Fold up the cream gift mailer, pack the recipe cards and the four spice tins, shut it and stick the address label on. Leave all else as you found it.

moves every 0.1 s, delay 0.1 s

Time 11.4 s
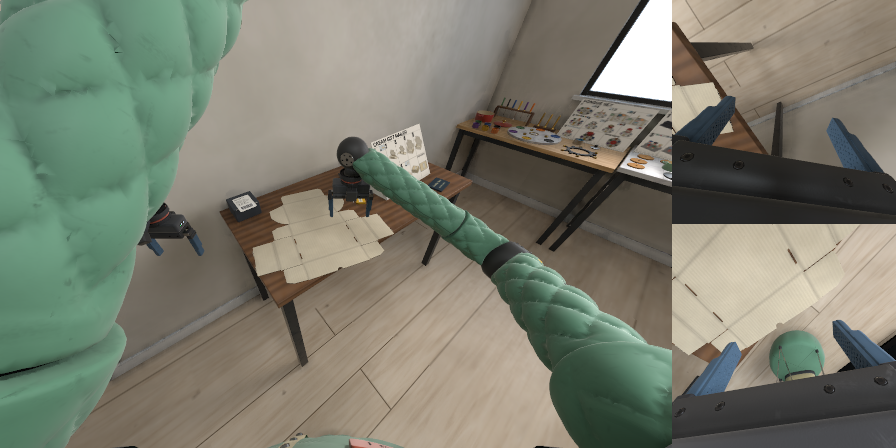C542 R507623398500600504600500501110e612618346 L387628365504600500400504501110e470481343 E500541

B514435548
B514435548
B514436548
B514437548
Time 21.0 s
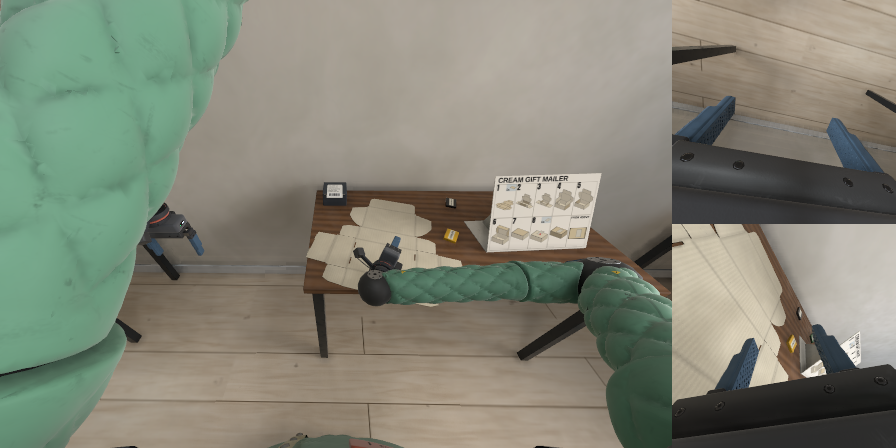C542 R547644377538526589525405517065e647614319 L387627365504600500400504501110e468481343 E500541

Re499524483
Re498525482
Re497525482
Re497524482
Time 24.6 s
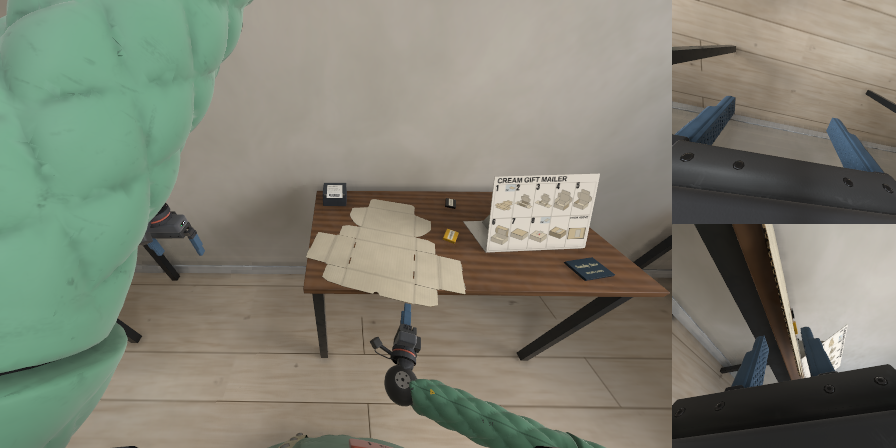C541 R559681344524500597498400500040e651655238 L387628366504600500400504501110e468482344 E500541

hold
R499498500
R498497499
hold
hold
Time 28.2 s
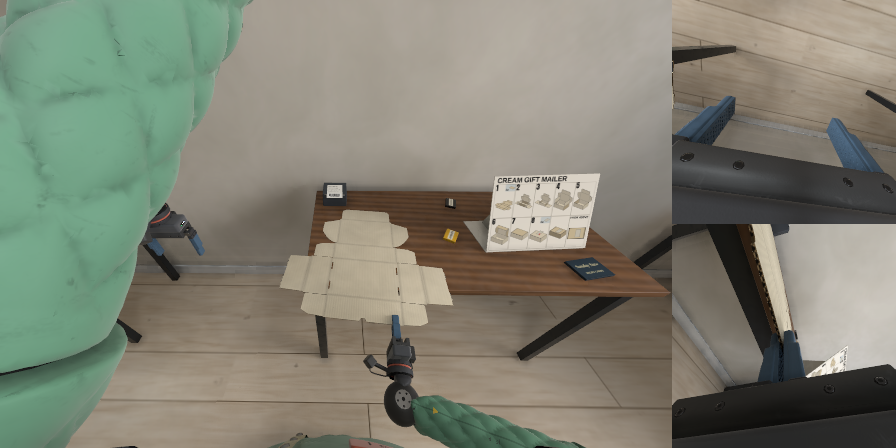C541 R545679336506500600499400500003e652655237 L387628366504600500400504501110e468482344 E500541

R481498500500494500500
R485498500500496500500
R489498500500497500500
Re501499507
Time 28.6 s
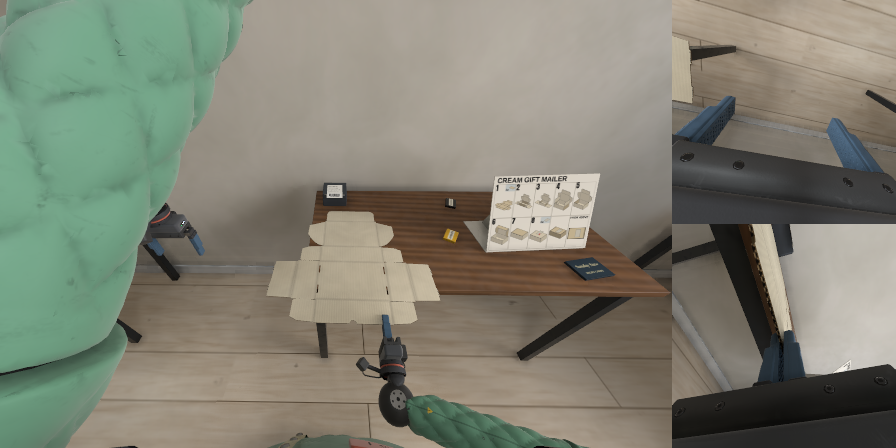C541 R538679337498500600498400500003e650657238 L387628366504600500400504501110e468482344 E500541

R498499499
hold
hold
R499497499497499500500
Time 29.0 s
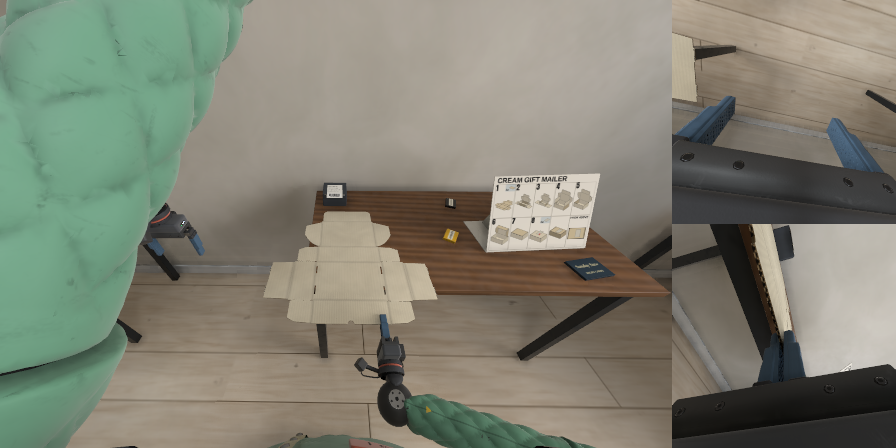C541 R538679337497500600498400500003e651656239 L387628366504600500400504501110e468482344 E500541

R500494500492499500500
R500492500488500500500
R499492500485500500500
R499492500484500500500
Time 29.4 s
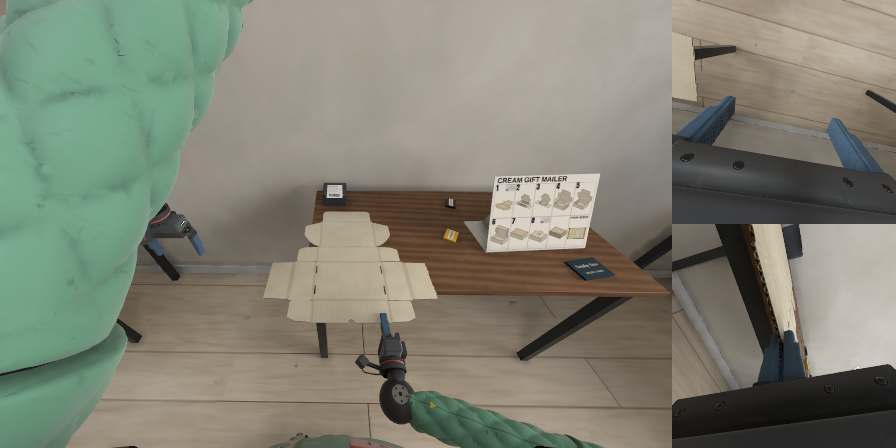C541 R538677337497513599498401513003e652655240 L387628366504600500400504501110e468482344 E500541

R499491501484500500500
R499492501484500500500e501497517
R499493502483500500500
R499494502483500500500
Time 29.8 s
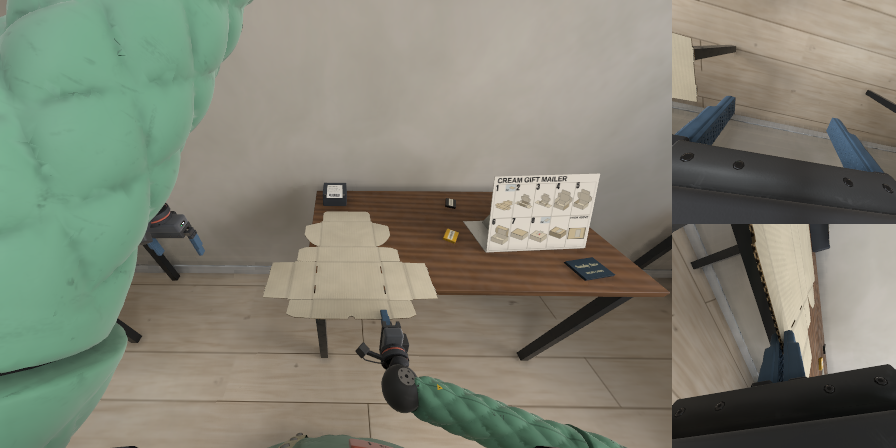C541 R538673337497535594499406535003e653654246 L387628366504600500400504501110e468482344 E500541

R500493502483500500500
R500493503483500500500
R499493504482500500500
R498494504483500500500
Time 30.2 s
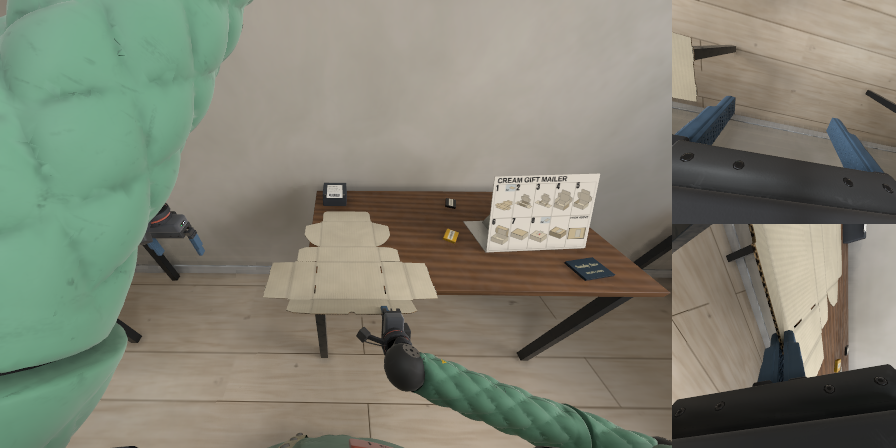C541 R538670338496556583499417556003e652654253 L387628366504600500400504501110e468482344 E500541

R499493504483500500500
R499494505483500500500
R499494505483501500500
R500494505483501500500e491500528
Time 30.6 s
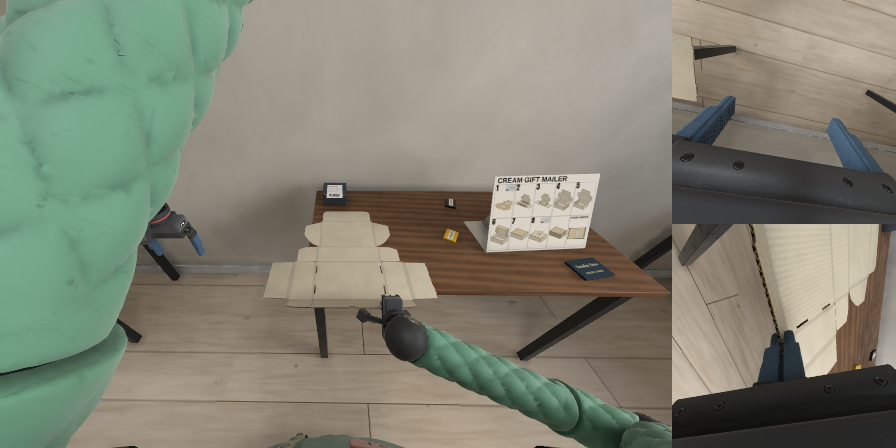C541 R538667339496574567499433574003e648654263 L387628366504600500400504501110e468482344 E500541

R500495505483500500500
R500496506484500500500
R499496506484501500500
R499496506483501500500
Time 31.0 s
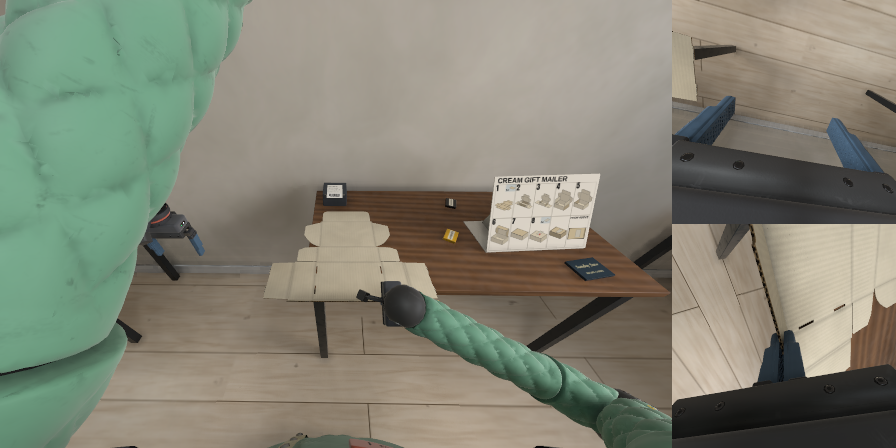C541 R538664342496588548499452588003e645654273 L387628366504600500400504501110e468482344 E500541

R499496506483501500500
R499496506484500500500e492494528
R499497506484500500500e498486533
R500497507484500500500e501482534
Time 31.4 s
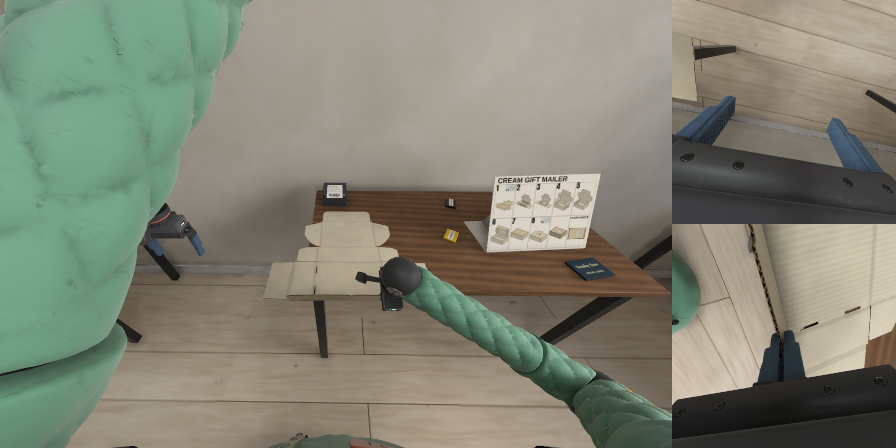C542 R538662344496597526499474597003e642652284 L387628366504600500400504501110e468482344 E500541

R500497507483501500500e500482532
R499498507484501500500e500481530
R499499507484501500500e500481528
R499500507484500500500e499481527
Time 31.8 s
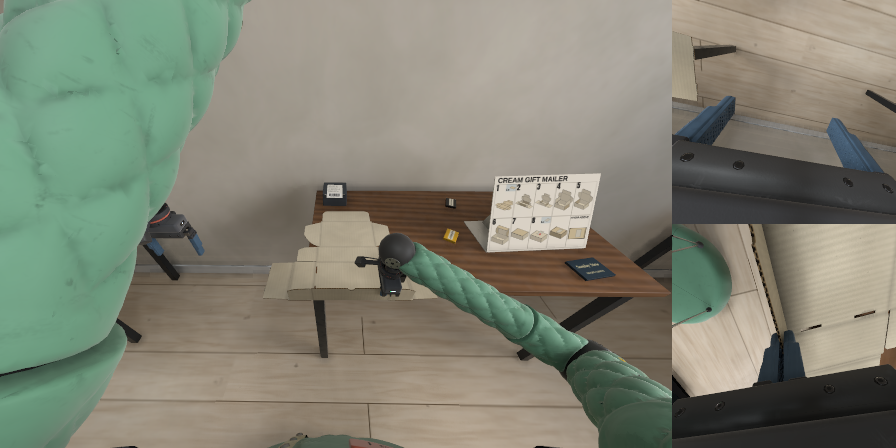C542 R538661348496600502499498600003e642644296 L387628365504600500400504501110e468482343 E500541

R499500507484500500500e499481526
R499501507484501500500e498482525
R499500507484501500500e497482524
R499500507484501500500e496482523
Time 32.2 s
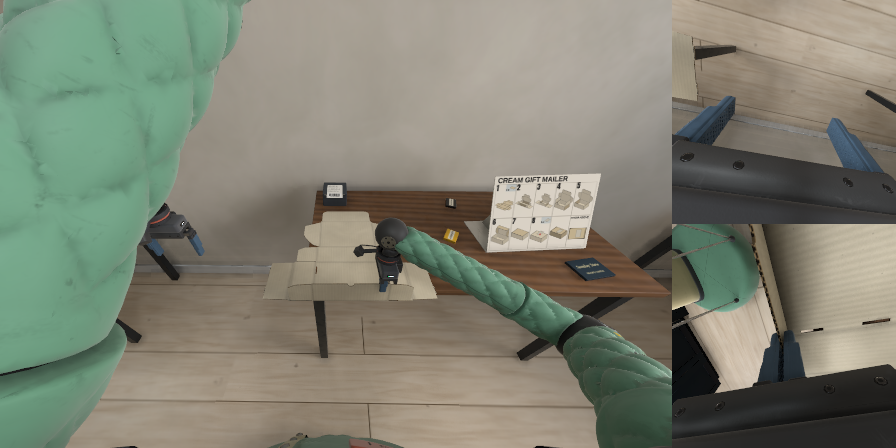C542 R538661351495598479499521598003e642635306 L387628365504600500400504501110e468482343 E500541

R499501506485500500500e496483521
R499501504488500500500e497487518
R499500502492501500500e497491512
Re498496507
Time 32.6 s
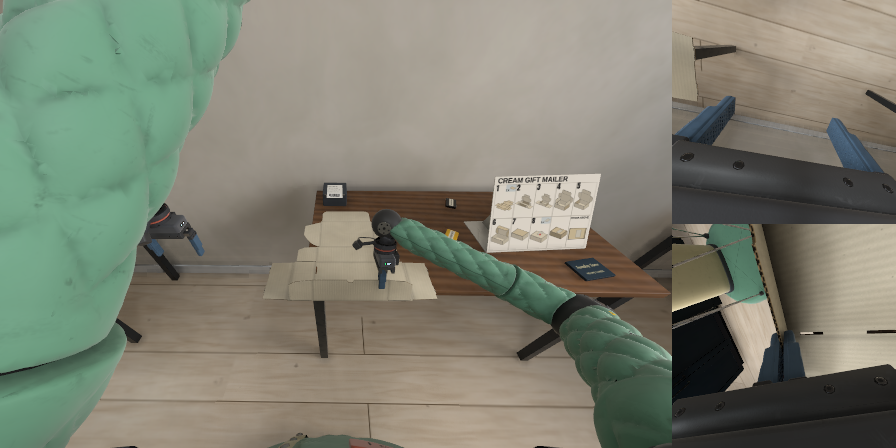C542 R538661354495592460499540592003e642629313 L387628365504600500400504501110e468481343 E500541

hold
hold
R499498499499500500500
hold
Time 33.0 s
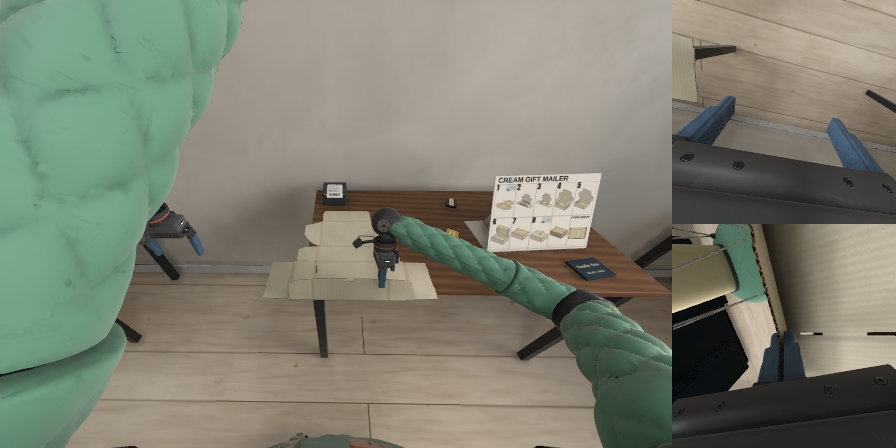C542 R538661355495591459499541591003e642628313 L387627365504600500400504501110e468481343 E500541

R499499499500500500540
R499499499500500500540
R499499499500500500540
R499499499500500500540
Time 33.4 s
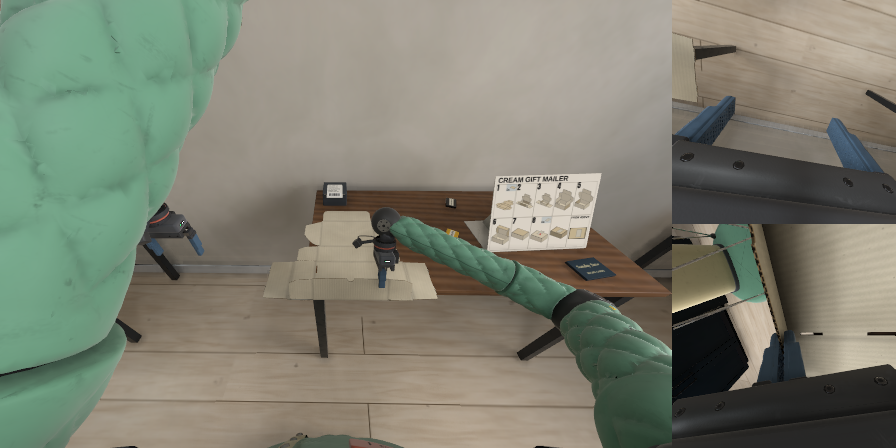C542 R538661355495591458499542591024e642629313 L387627365504600500400504501110e468481343 E500541

R499498499500500500540
R499498499500500500537
hold
hold
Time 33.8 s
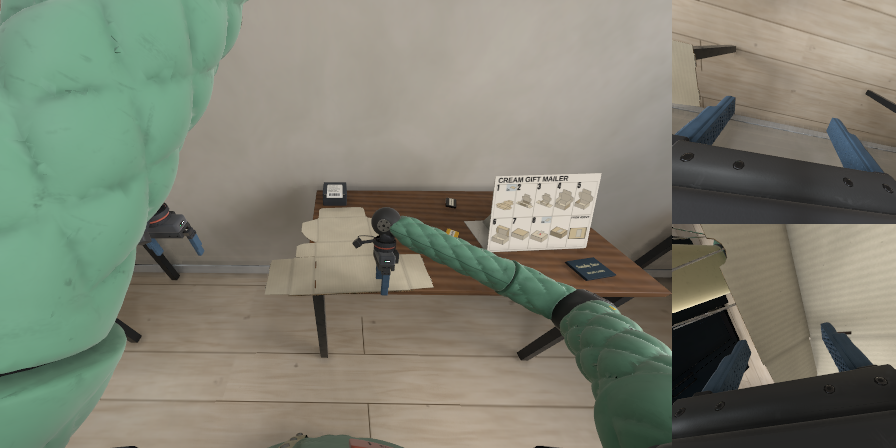C542 R538661355495591458499542591090e642629313 L387627365504600500400504501110e468481343 E500541

hold
hold
R500499498503500501495e504491503
R500500498508499502487e512481504
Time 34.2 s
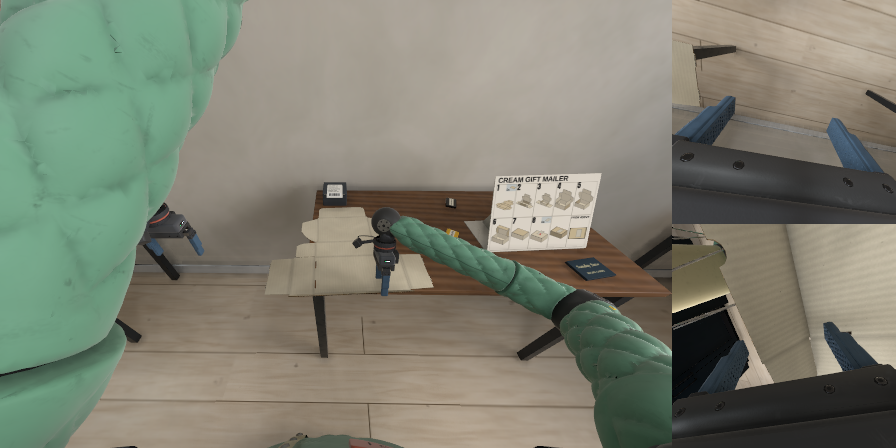C542 R538661354494591460499540592085e643627313 L387627365504600500400504501110e468481343 E500541

R500500498512499502500e516477502
R499500497514499503492e516478499
R499500497515499504500e515485493
R498500496515499504493
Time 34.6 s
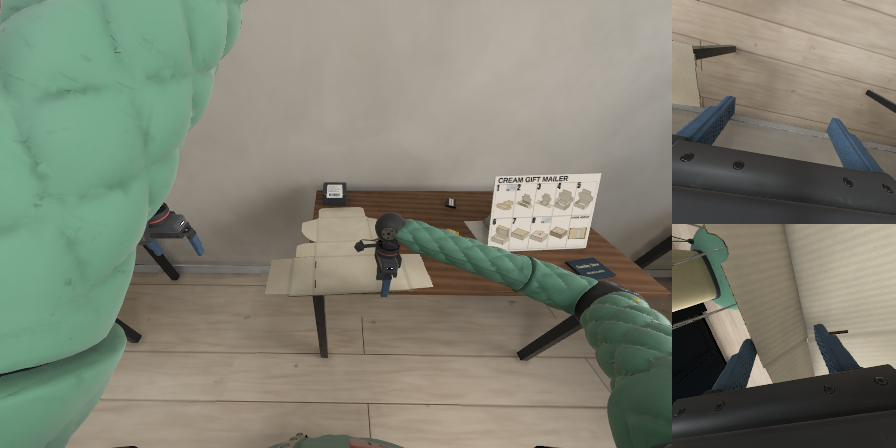C542 R538663353491597478496521598069e651619312 L387628365504600500400504501110e468481343 E500541

R499500497515499504500
R499500497515499503492
R499500496515499503500
R498500496515499504492
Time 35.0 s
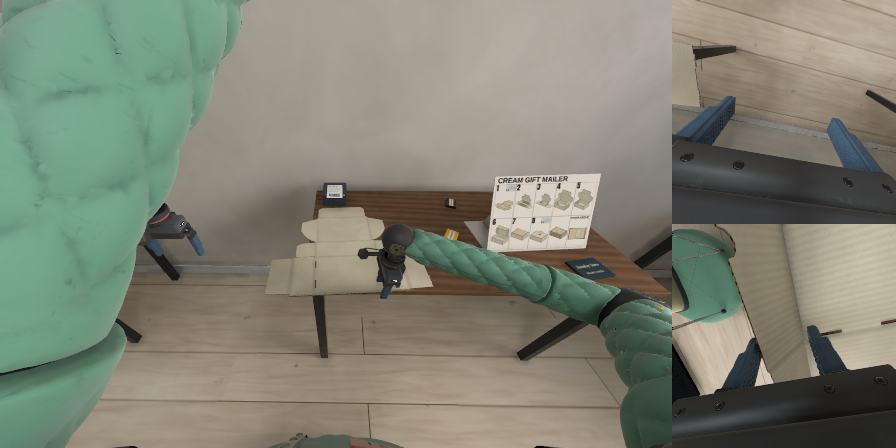C542 R538664352486599500494499600054e656618306 L387628365504600500400504501110e468482343 E500541

R499500496515499504500
R498499496516499503492
R499499496516499503500
R499499496515499504493
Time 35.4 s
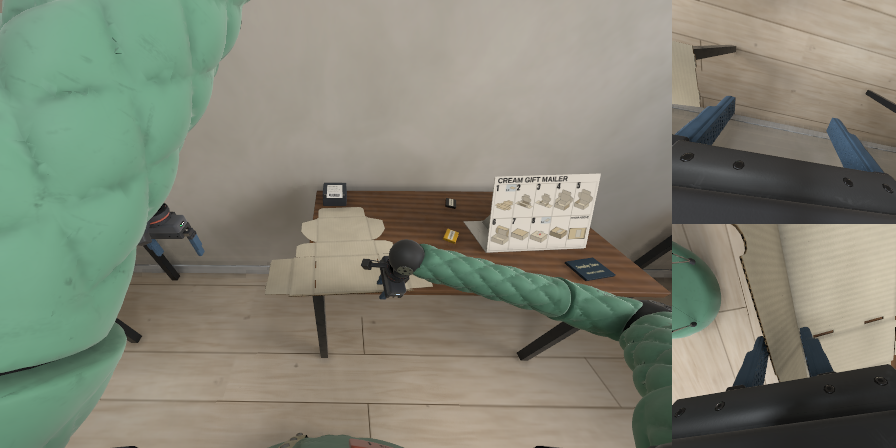C542 R538665350481595523493476597038e661618298 L387628365504600500400504501110e468482343 E500541

R499498497515499504500
R499498496515499503492
R498497496515499503500
R499497496515499504497
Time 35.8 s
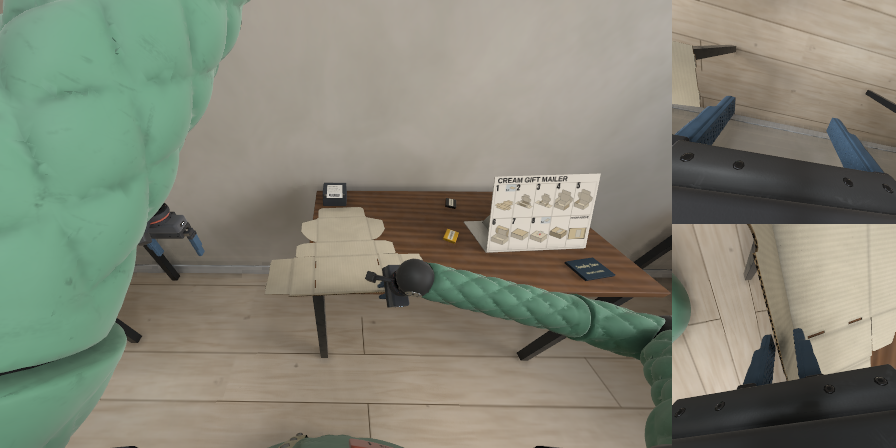C542 R538665350476587543493455589023e665619290 L387628365504600500400504501110e468482343 E500541

R499497497512499503500
R499497497508500502500
hold
R499499499501500500500
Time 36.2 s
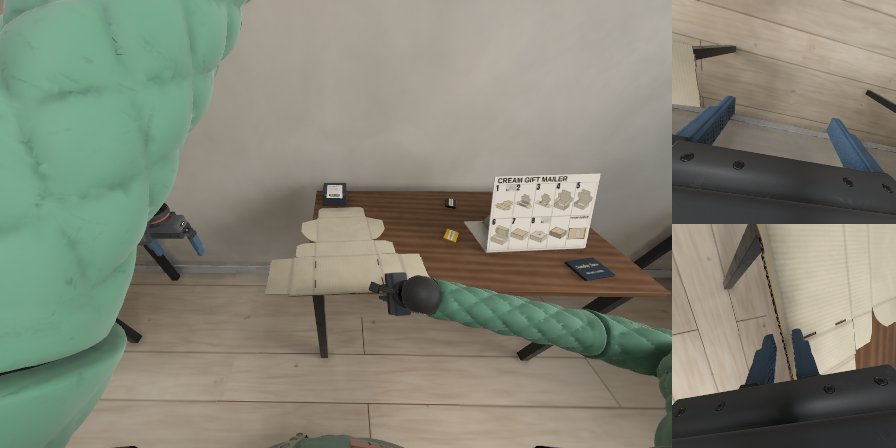C542 R538665349473580553495444583020e667620285 L387628365504600500400504501110e468482344 E500541

hold
hold
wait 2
R499499499500500500480
hold
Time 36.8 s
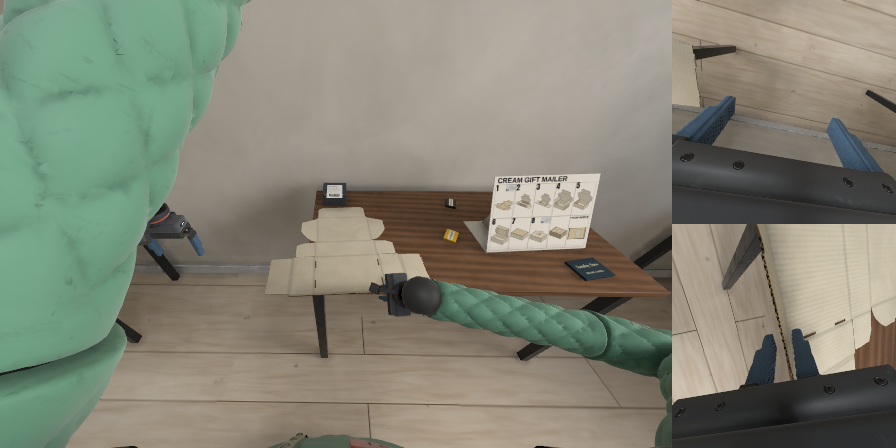C542 R538665349473580553495444583020e667620285 L387628365504600500400504501110e468482344 E500541

hold
R499498499
hold
hold
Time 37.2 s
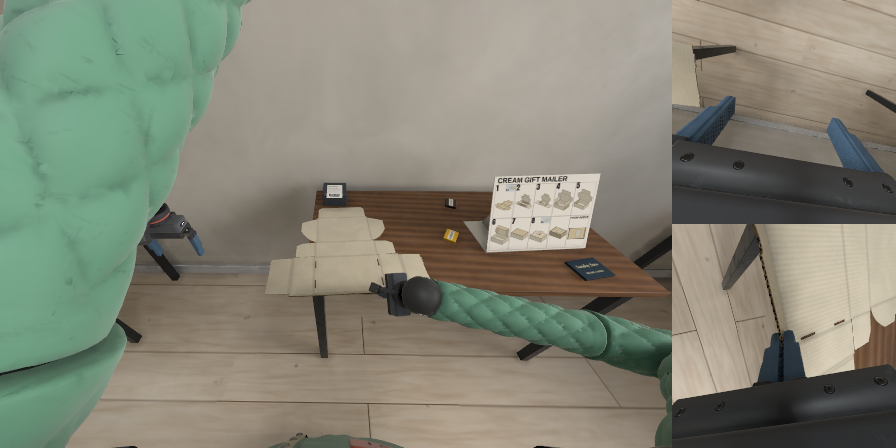C542 R538665349473580553495443582003e667620285 L387628365504600500400504501110e468482344 E500541

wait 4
R499500499
hold
hold
R499499500496500500500
R499497501491500499500
R499496502486501499500
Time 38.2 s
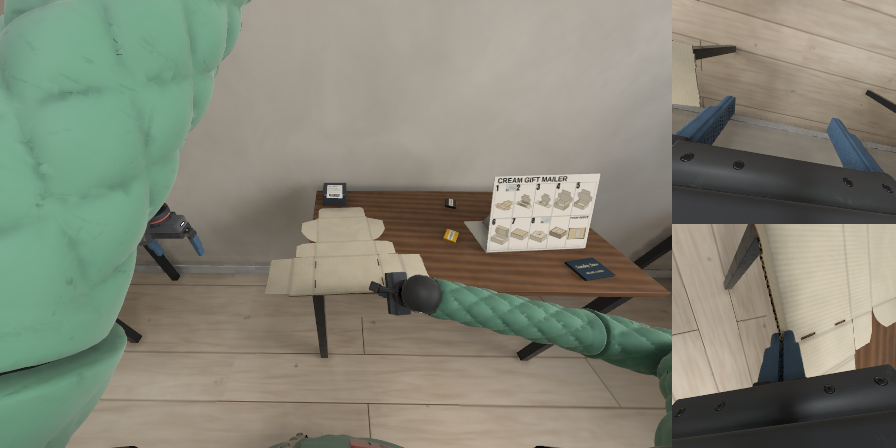C541 R538665349473583548494448585003e667619287 L387628366504600500400504501110e468482344 E500541

R498496502484501499500
R499496501483501499500
R499497499482502499500
R498498498483502499500e492495519
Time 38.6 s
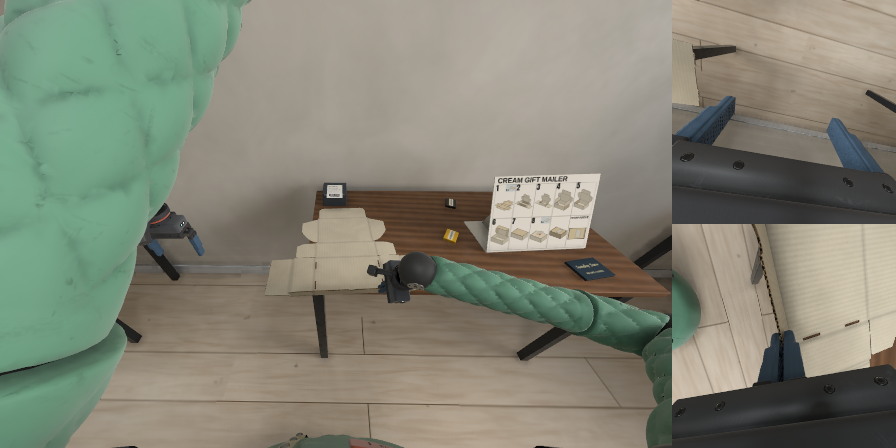C542 R537662350474593528495470595003e664617294 L387628365504600500400504501110e468482343 E500541

R498498497482502499500e491496519
R498499497482502499500e491500517
R499500499482502500500
R499501500482502500500
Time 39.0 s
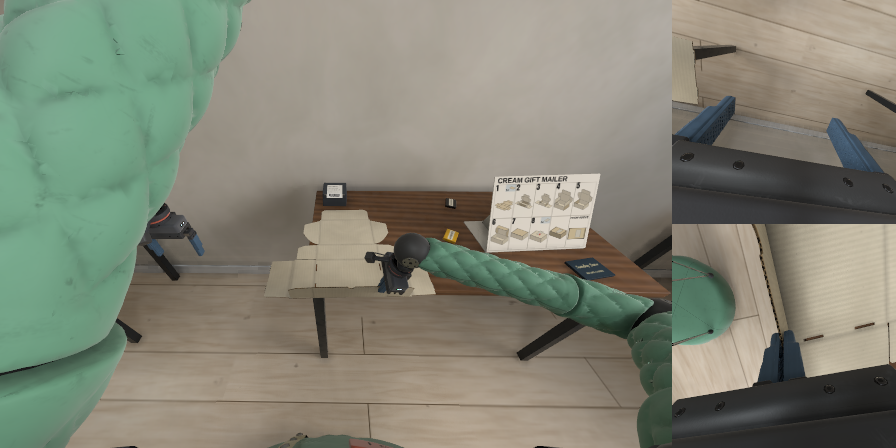C542 R537661350475597505498494600003e661615301 L387628365504600500400504501110e468482343 E500541

R499502501482501500500
R498503502482501500500
R499503503482501500500
R499504505483501500500
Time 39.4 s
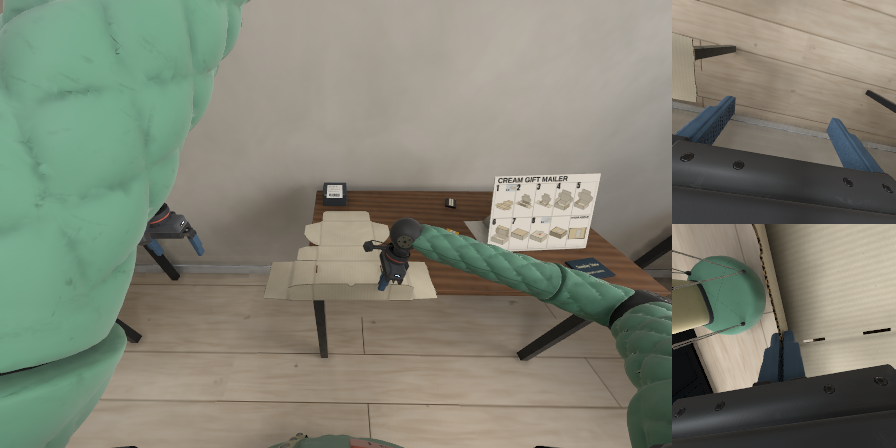C542 R537660352475595480499520598003e657616306 L387628365504600500400504501110e468482343 E500541

R499504506483500500500
R498504507483500500500
R498504506483500500500
R499505506484500500500
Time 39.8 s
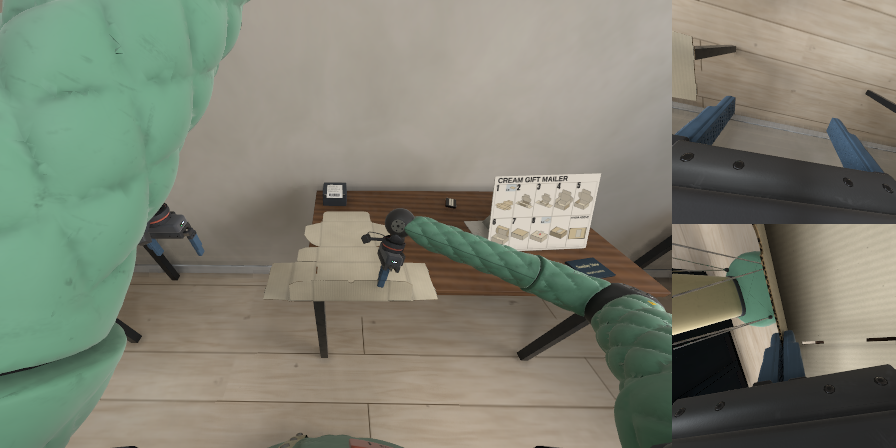C542 R537661355475586456499545589003e651619312 L387628365504600500400504501110e468482343 E500541

R499505505484500500500
R499506505484500499500
R499506505484500500500
R499507506483500500500e483501517
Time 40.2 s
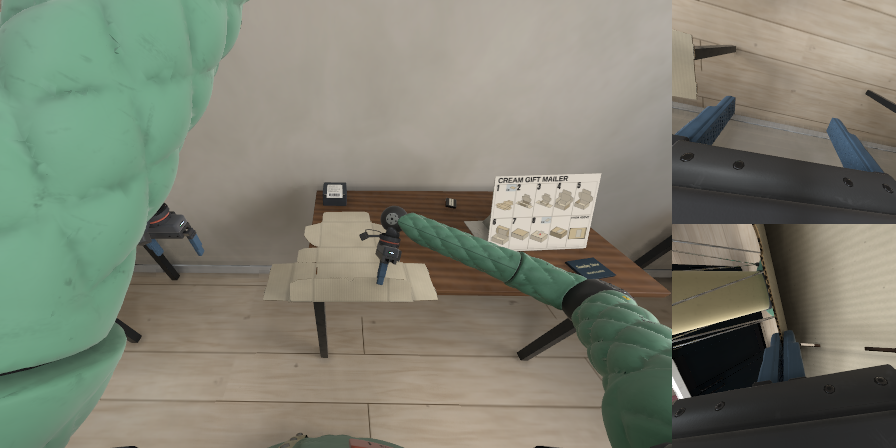C542 R537662359475573436499566575003e644622316 L387628365504600500400504501110e468481343 E500541

R499507505484500500500e485493520
R499507505484500499500e486491520
R500507504484500499500e484492520
R500507503487500499500e486495516
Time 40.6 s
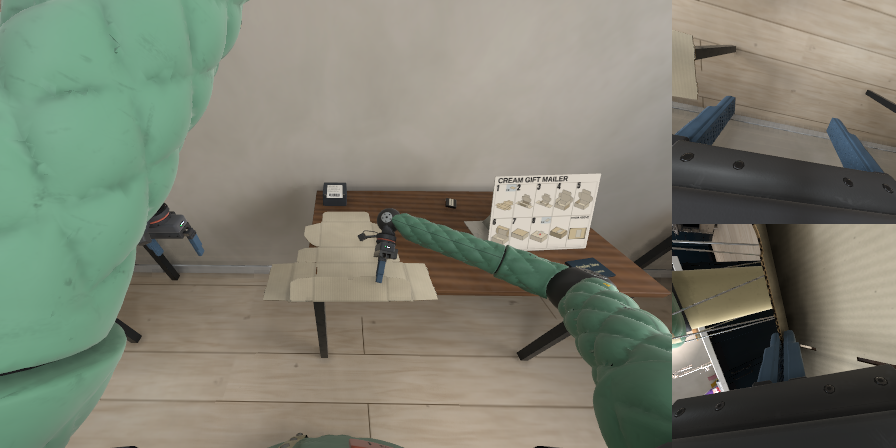C542 R537664362475556421498582558003e640618324 L387628365504600500400504501110e468482343 E500541

R500508503491501499500e488498512
R500508502495501499500e491501507
hold
hold
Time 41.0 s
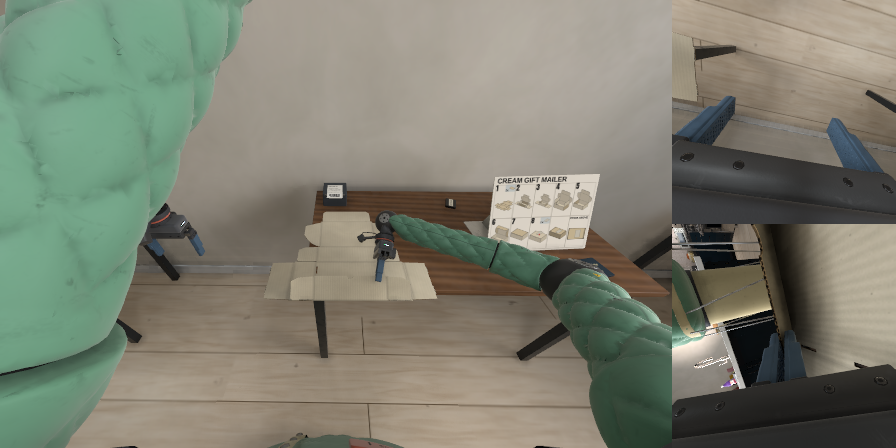C541 R537665363474549417498586551004e638616327 L387628366504600500400504501110e468482344 E500541

hold
hold
hold
hold
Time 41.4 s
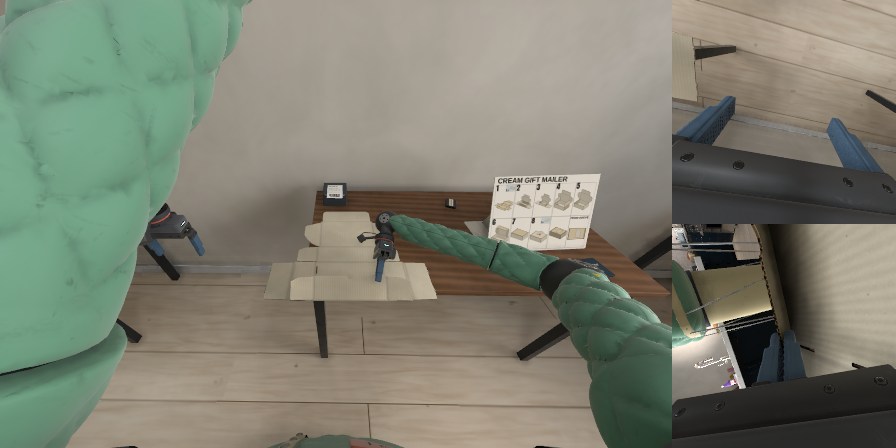C542 R537665363474549417499586551003e638616327 L387628365504600500400504501110e468482344 E500541

hold
hold
R500504498
hold
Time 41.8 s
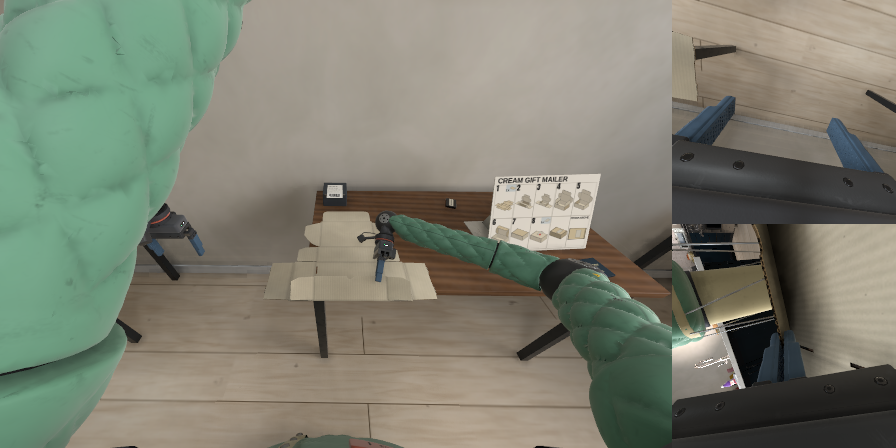C542 R537665363474549417499586551003e638616326 L387628365504600500400504501110e468482343 E500541

hold
hold
hold
hold
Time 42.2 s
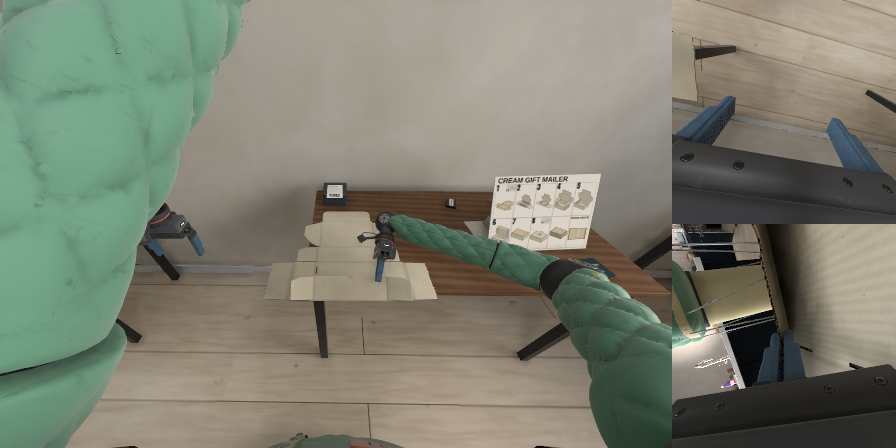C542 R537665363474549417499586551003e638616326 L387628365504600500400504501110e468482343 E500541

hold
hold
hold
hold
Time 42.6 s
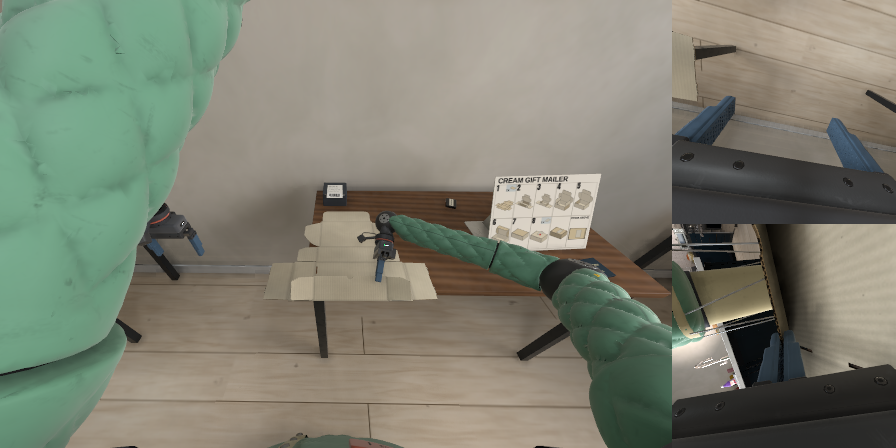C542 R537665363474549417499586551003e638616326 L387628365504600500400504501110e468481343 E500541

hold
R500501496503500500500
R500499495508500500500
R500496493513500499500
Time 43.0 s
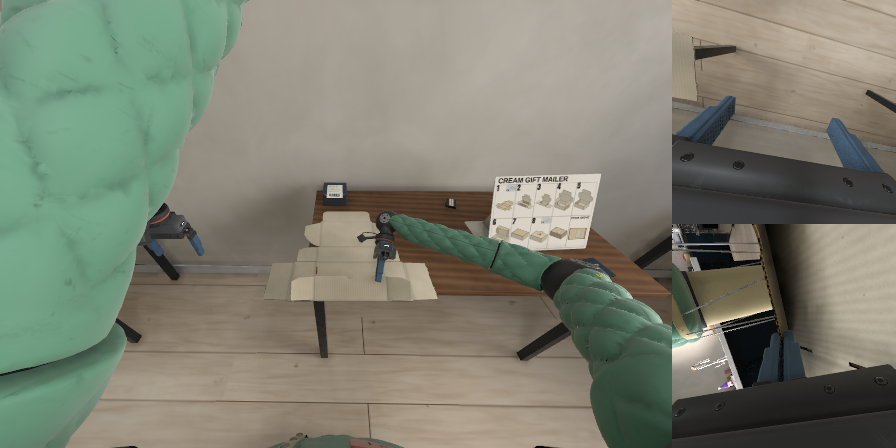C542 R537665362474554420499583556003e640615325 L387628365504600500400504501110e468481343 E500541

R500494492516500499500
R500494491518500499500
R500494491518500499500
R499494492518500500500
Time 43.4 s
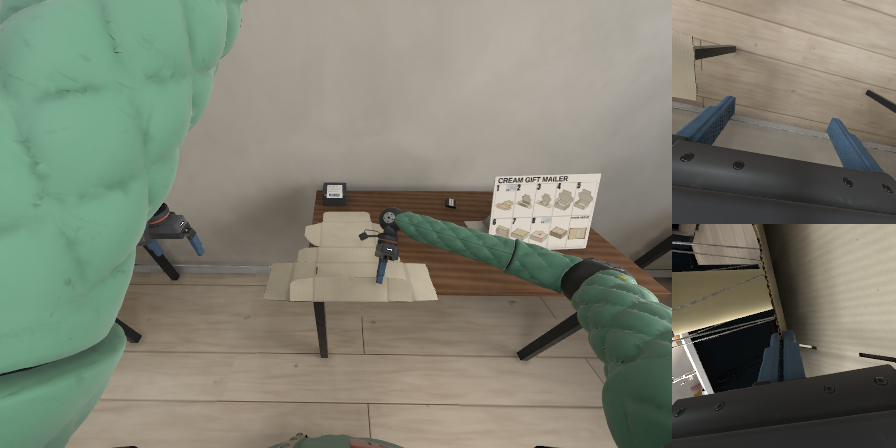C542 R537663359474572436499566575003e647611321 L387628365504600500400504501110e468481343 E500541

R499494492518499500500
R499495492518499499500e512490493
R499496491517500499500e512491493
R499497491517500499500
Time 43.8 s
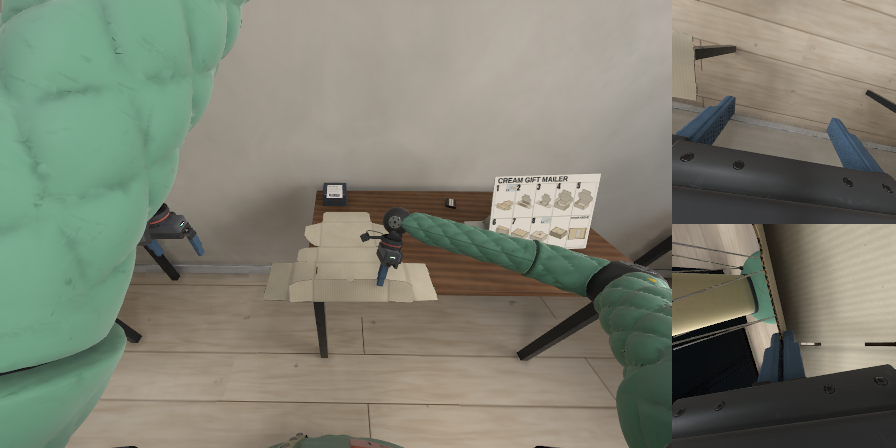C542 R537661355474587457499544590003e654607317 L387628365504600500400504501110e468482343 E500541

R499497490517500499500
R499497490518500499500
R499498490518500499500
R499498490517500499500
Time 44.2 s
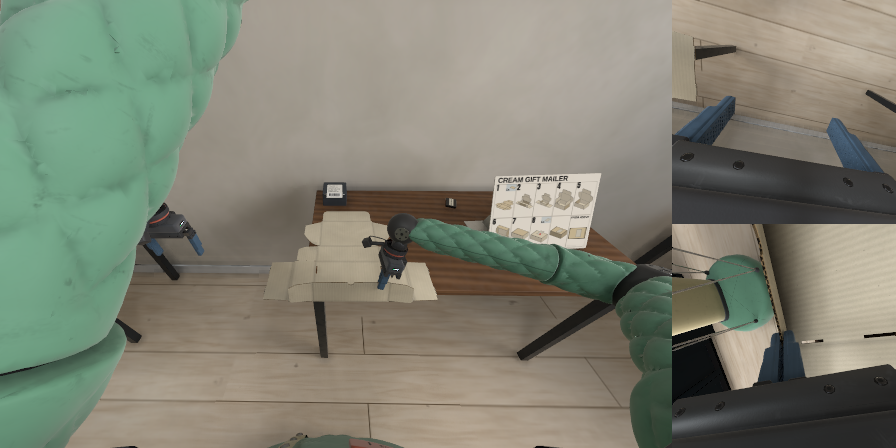C542 R537660351475595482500518598003e660604311 L387627365504600500400504501110e468481343 E500541

R499499490516500500500
R499500490517500500500
R500500490517500500500
R499501492513500500500
